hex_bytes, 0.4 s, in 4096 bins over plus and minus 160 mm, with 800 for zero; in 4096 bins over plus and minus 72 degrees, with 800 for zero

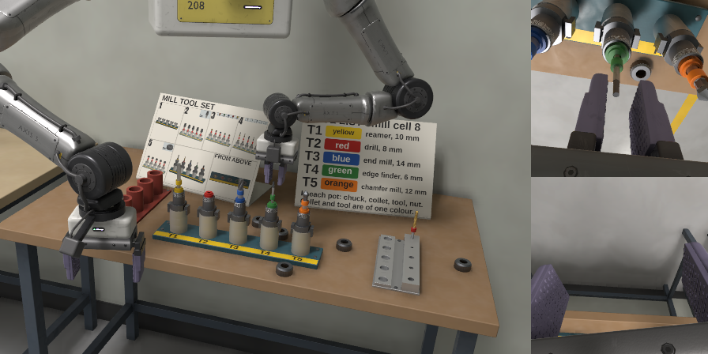R -230 496 780, 0 100 -1, -100 0 -2, 94. L 56 526 1288, 0 100 0, 97 0 -25, 22. Base. Camera 736, 2 38 93, 100 -6 0

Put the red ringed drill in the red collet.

8008008008008008000009F5BC27BD8008008009EC800800800
